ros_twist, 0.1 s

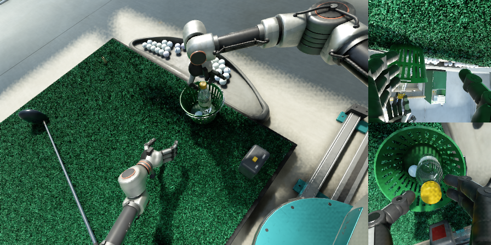R 675 -311 286, -3 -2 -100, -42 -91 3, 47, tips 0 -31 144, 23 30 146, 0 34 146, -23 93 137. L 677 -16 173, 29 -77 -56, 93 36 -1, 92, tips 0 55 145, 23 -54 146, 0 -54 147, -23 -55 147. Base. Camera 338 59 873, 42 -26 -87, -75 -64 -17

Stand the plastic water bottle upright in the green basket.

right_twist: {linear: {x: -0.006, y: 0.003, z: 0.064}, angular: {x: 0.00, y: 0.00, z: 0.00}}
right_gripper: {position: 0.055}
right_thumb: {thumb_x: 0.000, thumb_y: -0.047, thumb_z: 0.006}
right_index: {index_x: 0.000, index_y: 0.043, index_z: 0.005}
right_middle: {middle_x: 0.000, middle_y: 0.040, middle_z: 0.005}
right_ring: {ring_x: 0.000, ring_y: 0.019, ring_z: -0.012}
left_twist: {linear: {x: 0.000, y: 0.000, z: 0.000}, angular: {x: 0.00, y: 0.00, z: 0.00}}
left_gripper: {position: 0.092}
left_thumb: {thumb_x: 0.000, thumb_y: 0.000, thumb_z: 0.000}
left_index: {index_x: 0.000, index_y: 0.000, index_z: 0.000}
left_middle: {middle_x: 0.000, middle_y: 0.000, middle_z: 0.000}
left_ring: {ring_x: 0.000, ring_y: 0.000, ring_z: 0.000}
cmd_vel: {linear: {x: 0.000, y: 0.000}, angular: {z: 0.00}}
